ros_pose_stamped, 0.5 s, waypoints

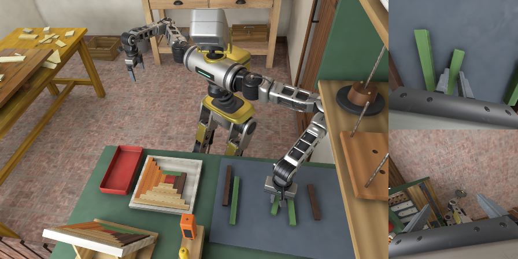R 198 -453 175, 0 0 -100, -87 -50 0, 110. L 267 530 31, 0 0 -100, 39 -92 0, 21. Base. Camera 828 750 1049, -44 -53 -72, -71 70 -8
right_pose: {position: {x: 0.1985, y: -0.4526, z: 0.1746}, orientation: {x: 0.866, y: -0.501, z: -0.001, w: 0.001}}
right_gripper: {position: 0.1100}
left_pose: {position: {x: 0.2667, y: 0.5300, z: 0.0309}, orientation: {x: 0.980, y: 0.197, z: 0.001, w: 0.001}}
left_gripper: {position: 0.0206}
base: {forward: 0.0000, left: 0.0000, turn_left: 0.000}

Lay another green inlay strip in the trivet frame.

right_pose: {position: {x: 0.1976, y: -0.4523, z: 0.1748}, orientation: {x: 0.866, y: -0.501, z: -0.001, w: 0.001}}
left_pose: {position: {x: 0.2669, y: 0.5292, z: 0.0482}, orientation: {x: 0.979, y: 0.204, z: 0.001, w: 0.001}}
left_gripper: {position: 0.0118}
